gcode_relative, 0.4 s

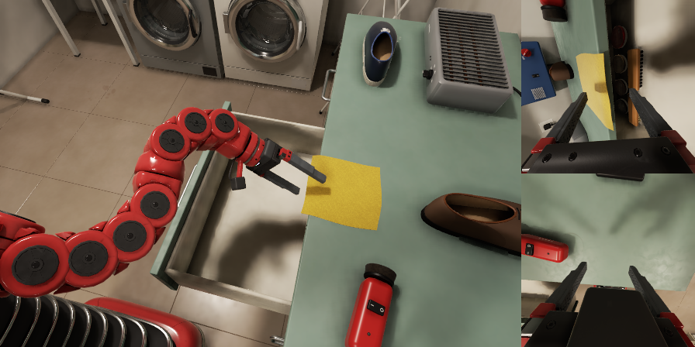R 667 90 293, 0 0 -100, 0 -100 0, 80. L 523 517 173, 83 -1 -55, -55 1 -83, 80. Camera 522 161 770, -15 51 -85, 97 25 -2

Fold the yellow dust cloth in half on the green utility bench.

T1 G91 G1 X0.6 Y-0.2 Z-0.2
T2 G91 G1 X1.3 Y-0.3 Z-0.8 A0.0 B-1.3 C-0.2 S80.0
